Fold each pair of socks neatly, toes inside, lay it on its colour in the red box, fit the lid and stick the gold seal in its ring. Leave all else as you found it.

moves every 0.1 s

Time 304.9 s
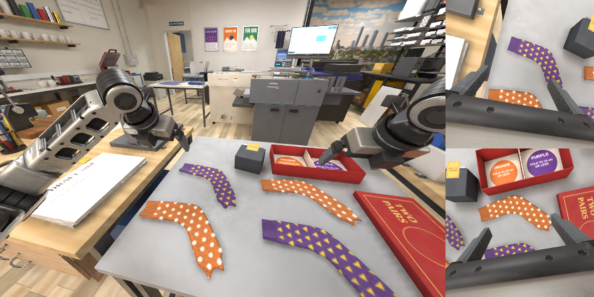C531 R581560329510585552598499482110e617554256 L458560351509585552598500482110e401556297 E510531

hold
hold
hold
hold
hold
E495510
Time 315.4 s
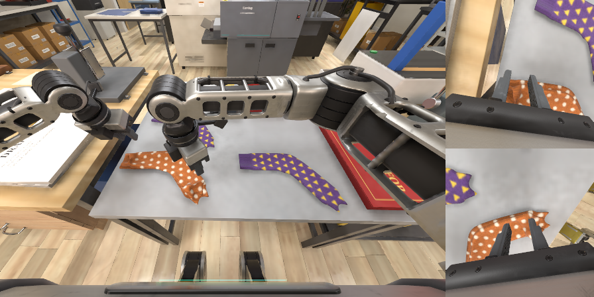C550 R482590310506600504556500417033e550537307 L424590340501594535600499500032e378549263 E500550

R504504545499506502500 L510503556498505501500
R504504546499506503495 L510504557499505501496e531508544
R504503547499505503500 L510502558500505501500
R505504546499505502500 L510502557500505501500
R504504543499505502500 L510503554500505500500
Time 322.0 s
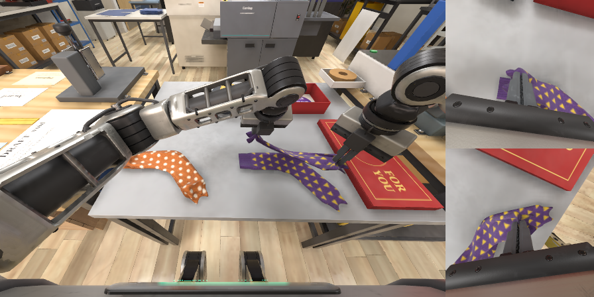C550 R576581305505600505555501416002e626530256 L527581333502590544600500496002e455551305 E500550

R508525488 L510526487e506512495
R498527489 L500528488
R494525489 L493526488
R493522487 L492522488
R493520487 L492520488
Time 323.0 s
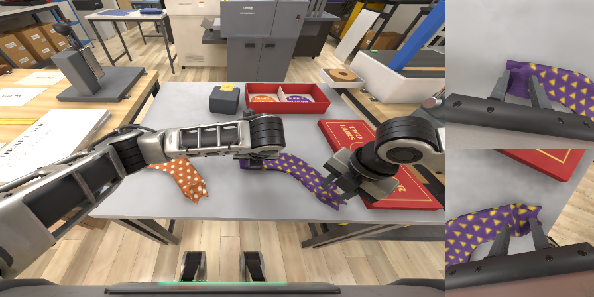C550 R575599293506600505555501417036e628533247 L521599323502590544600499497036e449563301 E500550

R504488495499500501500 L493487501495500500500
R503473498 L495474501490501501500e499480509
R503474498499500502500 L489474494489507503500e490471512
R503483498500500503503 L479482485490514505503e478471511
R502492498501500503500 L472492477491519506500e470473508
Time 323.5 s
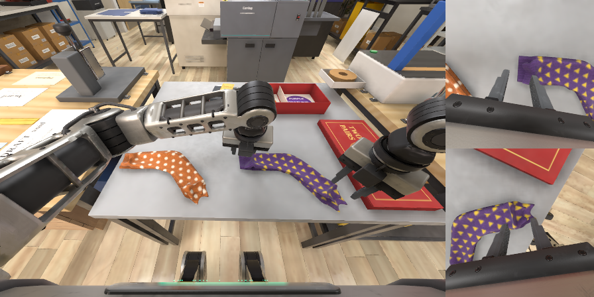C550 R577589291503600505555503417039e629530241 L513589319502596528598503482039e443553305 E500550

R501499497502500503500 L467499472492522507500e466474505
R501502497502500503500 L465502470493523508500e468484500
R502502496502500503504 L465503470493524508504e469491497
R502502497502500503500 L465503470493524507500e469485496
R502502497502500503500 L464503470493524507500e469483495
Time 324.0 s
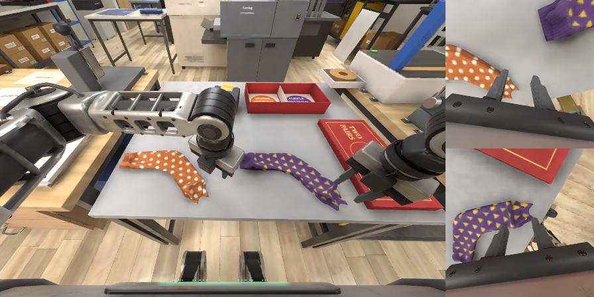C550 R578589290497600509555509417043e629529233 L494589304499599516580511441043e426543305 E500550

R502502496502500503500 L464502471493524508500
R501502496501500503500 L465502471493523508500
R500501498501500502500 L476502480495515505500
R500500499500500501503 L491502492498506502503
L499501499
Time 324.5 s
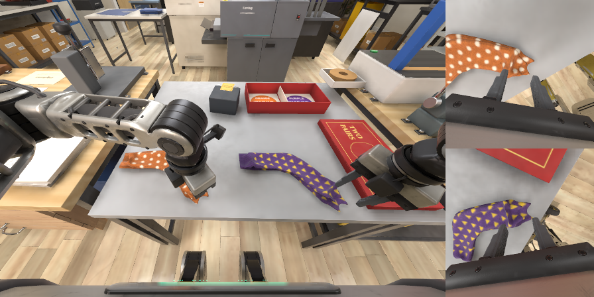C550 R578590288493599510555512417046e629528228 L482590294493599510560512421043e415540302 E500550

R501500501
hold
L500500500500500500503
L500500500500500500503
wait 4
R500500499
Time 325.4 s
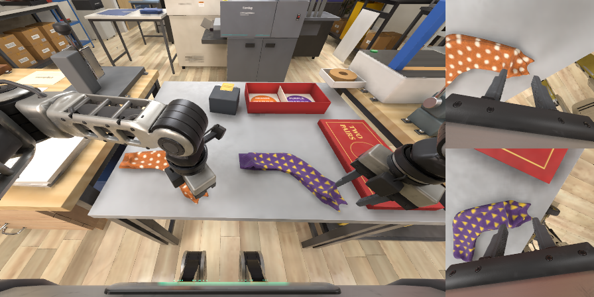C550 R578590288493599510555512417046e629528228 L482590294493599510560512421046e415540302 E500550

hold
hold
hold
R499514501 L500514501
R499527502500499500500 L501526501500500501500
R500527502 L500526501
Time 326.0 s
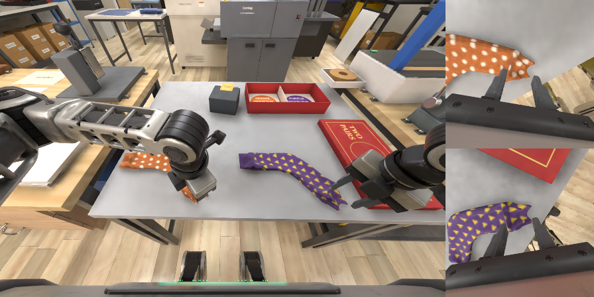C550 R578596288493599510555512418046e629529230 L482596294493599509560512421046e415543302 E500550

R500520501 L500520501
R500515500 L500516500
R500513500 L500512500
R500508500 L500507500
R500502500501500500488 L500503500500499500488
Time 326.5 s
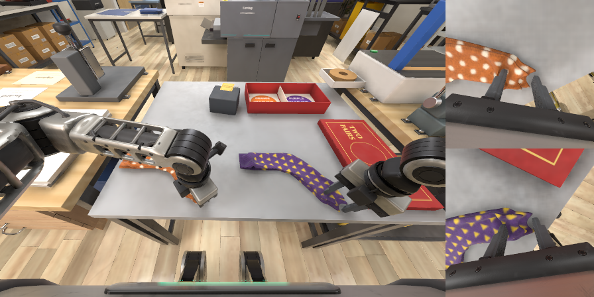C550 R578603289493599510556512418046e630530233 L482603294492599510560512421046e415547301 E500550

R499502502 L499502502
R496502505501500500482 L497502504500500500478
R496502506500500500500 L496501506
R497501505500500500490 L496500505500500500490
R497501505500500500490 L496500505500500500490
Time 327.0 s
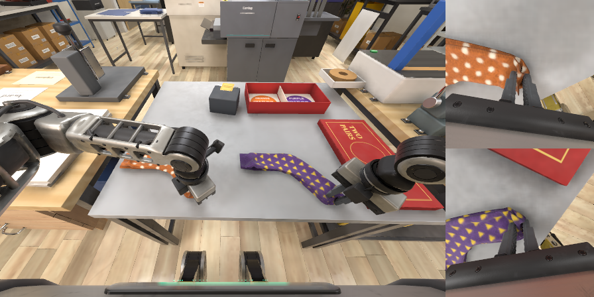C550 R577604291494599510556512418013e629531235 L481604296493599509560512421013e413547300 E500550

R497501505500500500493 L497501504500500500493
R497501505500500501494 L497501504500500500494
R498502504500500500495 L497501504
L498501503
R499500502 L498499502
